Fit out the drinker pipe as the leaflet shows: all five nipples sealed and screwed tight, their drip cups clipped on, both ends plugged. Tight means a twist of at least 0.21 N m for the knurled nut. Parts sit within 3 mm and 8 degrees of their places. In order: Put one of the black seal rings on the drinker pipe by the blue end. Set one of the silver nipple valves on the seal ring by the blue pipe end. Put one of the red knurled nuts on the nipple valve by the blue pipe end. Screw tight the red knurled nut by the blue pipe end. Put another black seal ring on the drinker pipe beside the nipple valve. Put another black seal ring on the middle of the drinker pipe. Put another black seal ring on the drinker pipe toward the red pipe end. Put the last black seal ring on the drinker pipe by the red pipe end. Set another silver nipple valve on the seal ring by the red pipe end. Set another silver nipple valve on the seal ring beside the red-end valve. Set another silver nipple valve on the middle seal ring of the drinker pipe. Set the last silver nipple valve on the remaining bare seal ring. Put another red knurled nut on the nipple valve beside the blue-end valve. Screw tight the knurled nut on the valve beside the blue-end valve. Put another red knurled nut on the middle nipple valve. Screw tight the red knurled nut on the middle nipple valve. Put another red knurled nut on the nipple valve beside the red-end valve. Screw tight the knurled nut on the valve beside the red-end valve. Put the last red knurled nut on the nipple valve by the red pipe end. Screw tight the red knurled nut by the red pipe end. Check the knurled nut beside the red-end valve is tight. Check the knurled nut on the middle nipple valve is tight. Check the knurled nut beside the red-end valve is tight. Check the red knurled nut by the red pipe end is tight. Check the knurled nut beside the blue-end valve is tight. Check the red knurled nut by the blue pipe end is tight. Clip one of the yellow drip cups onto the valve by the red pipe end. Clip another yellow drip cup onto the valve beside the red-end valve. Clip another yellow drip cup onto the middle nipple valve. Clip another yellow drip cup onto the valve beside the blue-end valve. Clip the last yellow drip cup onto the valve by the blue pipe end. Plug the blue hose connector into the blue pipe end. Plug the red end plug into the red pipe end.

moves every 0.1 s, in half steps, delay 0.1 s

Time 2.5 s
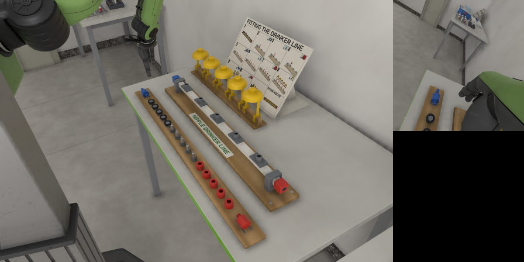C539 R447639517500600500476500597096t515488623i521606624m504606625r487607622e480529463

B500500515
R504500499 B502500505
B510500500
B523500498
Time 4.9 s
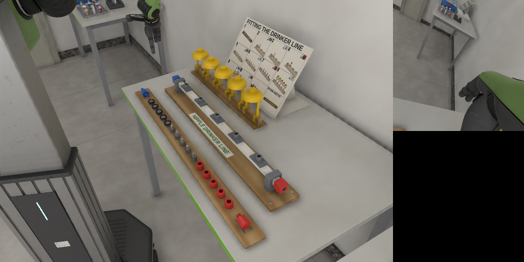C539 R451640564500600500490500600096t515488623i521606624m504606625r487607622e473529509

B500500424
R500500500 B500500420
B500500417
B500500414
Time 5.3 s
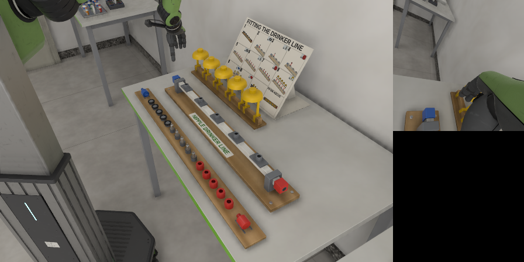C539 R477640543500600500512500599096t515488623i521606624m504606625r487607622e486529485

R499500498 B500500413
B500500414
B500500416
B500500419
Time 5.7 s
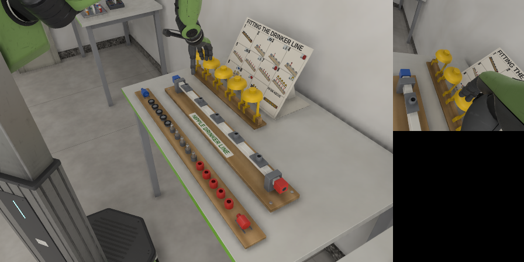C539 R499640513500600500536500593096t515488623i521606624m504606625r487607622e495530455

B500500424
B500500429
B500500436
R499498503 B500500444
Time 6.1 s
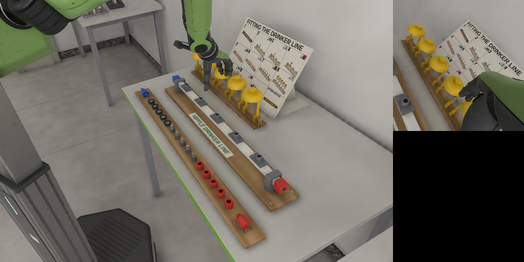C539 R513640483500600500555500584096t515488623i521606624m504606625r487607622e496530427

B500500452
B500500461
R499500503 B500500470
B500500481
